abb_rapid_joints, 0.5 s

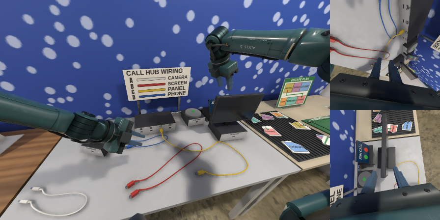R joints 129 39 -121 74 -90 102 104, 543 -391 331, 8 -50 -86, -99 -16 0, 46. L joints 134 22 -147 119 -139 -2 9, 444 16 168, 29 -65 -71, 62 -44 65, 21. Torso joints 355. Base. Camera 117 -18 505, 83 -17 -53, -20 -98 0
T_ROB_R: MoveAbsJ [128.8,39.0,-121.4,74.0,-90.3,102.4,104.3], vmax, fine, tool0;
T_ROB_R: g_MoveTo 45.7;
T_ROB_L: MoveAbsJ [134.4,22.2,-147.1,119.2,-139.0,-2.2,9.1], vmax, fine, tool0;
T_ROB_L: g_MoveTo 20.7;
Set_torso [355.4];
Set_base [0.0,0.0,0.0];

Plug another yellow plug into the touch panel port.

T_ROB_R: MoveAbsJ [123.4,40.5,-123.8,58.7,-92.9,101.3,101.5], vmax, fine, tool0;
